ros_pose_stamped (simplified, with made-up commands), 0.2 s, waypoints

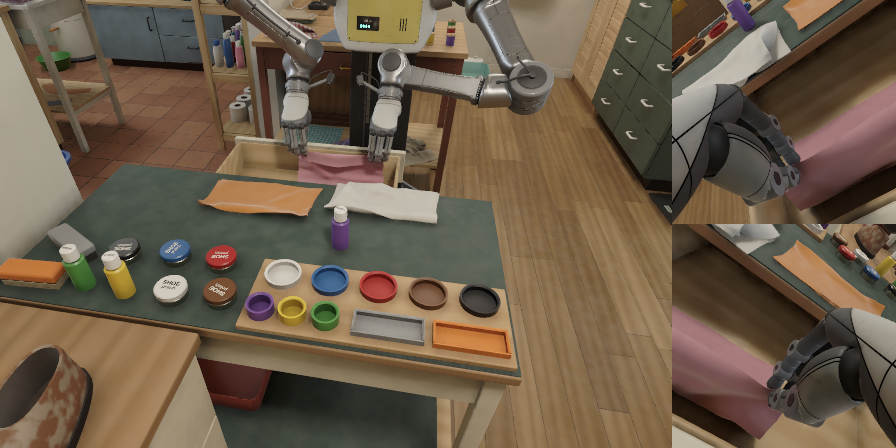R 478 -183 790, 1 5 -100, 100 -2 1, 0, tips 18 46 133, 25 59 135, 7 58 135, -11 54 132. L 483 18 790, 1 -5 -100, -100 2 -1, 0, tips 18 -45 133, 25 -61 135, 7 -60 135, -11 -55 132. Base. Camera 1506 62 1376, -77 -11 -63, -15 99 0
right_pose: {position: {x: 0.4784, y: -0.1829, z: 0.7903}, orientation: {x: -0.715, y: -0.698, z: -0.021, w: 0.012}}
right_gripper: {position: 0.0000}
right_thumb: {thumb_x: 0.0178, thumb_y: 0.0457, thumb_z: 0.1335}
right_index: {index_x: 0.0253, index_y: 0.0593, index_z: 0.1353}
right_middle: {middle_x: 0.0069, middle_y: 0.0584, middle_z: 0.1352}
right_ring: {ring_x: -0.0109, ring_y: 0.0535, ring_z: 0.1316}
left_pose: {position: {x: 0.4830, y: 0.0175, z: 0.7897}, orientation: {x: 0.699, y: -0.714, z: 0.023, w: 0.014}}
left_gripper: {position: 0.0000}
left_thumb: {thumb_x: 0.0177, thumb_y: -0.0448, thumb_z: 0.1331}
left_index: {index_x: 0.0249, index_y: -0.0607, index_z: 0.1351}
left_middle: {middle_x: 0.0066, middle_y: -0.0596, middle_z: 0.1354}
left_ring: {ring_x: -0.0110, ring_y: -0.0546, ring_z: 0.1316}
base: {forward: 0.0000, left: 0.0000, turn_left: 0.000}

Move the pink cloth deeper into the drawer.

right_pose: {position: {x: 0.4838, y: -0.1820, z: 0.7884}, orientation: {x: -0.718, y: -0.695, z: -0.030, w: -0.005}}
right_gripper: {position: 0.0013}
right_thumb: {thumb_x: 0.0178, thumb_y: 0.0544, thumb_z: 0.1302}
right_index: {index_x: 0.0241, index_y: 0.0539, index_z: 0.1330}
right_middle: {middle_x: 0.0067, middle_y: 0.0558, middle_z: 0.1339}
right_ring: {ring_x: -0.0109, ring_y: 0.0549, ring_z: 0.1317}
left_pose: {position: {x: 0.4895, y: 0.0178, z: 0.7879}, orientation: {x: 0.699, y: -0.714, z: 0.036, w: 0.003}}
left_thumb: {thumb_x: 0.0178, thumb_y: -0.0527, thumb_z: 0.1310}
left_index: {index_x: 0.0240, index_y: -0.0556, index_z: 0.1330}
left_middle: {middle_x: 0.0065, middle_y: -0.0566, middle_z: 0.1341}
left_ring: {ring_x: -0.0111, ring_y: -0.0545, ring_z: 0.1316}
base: {forward: 0.0000, left: 0.0008, turn_left: 0.000}
